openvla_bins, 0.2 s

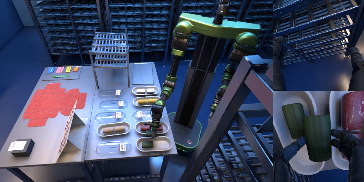R 124 343 1357, -14 70 70, 2 -71 71, 48, tips 0 -33 145, 12 32 147, -12 32 147. L 651 247 1311, 10 96 -26, -93 18 30, 126, tips 0 75 145, 12 -74 147, -12 -74 147. Base. Camera 1289, 0 -72 -69

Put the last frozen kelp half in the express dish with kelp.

128 128 128 128 128 128 68 128 128 128 128 128 128 128 128 128 128 128 128 128 128 128 255 128 128 128 128 128 128 128 128 128 148 130 138
